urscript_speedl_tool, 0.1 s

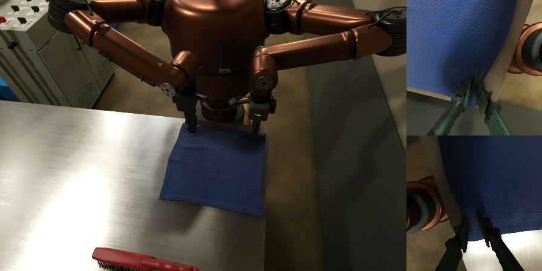R -85 735 629, 0 100 0, -19 0 -98, 24. L 140 735 581, 0 100 0, 18 0 98, 18. Camera 759, -5 78 62, 100 6 0

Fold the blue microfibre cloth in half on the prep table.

speedl(in_tool([0.000, 0.000, 0.000, 0.03, 0.01, 0.00]), a=5) # right
rq_move(221) # right
speedl(in_tool([-0.002, -0.002, 0.003, 0.03, 0.00, 0.00]), a=5) # left
rq_move(238) # left
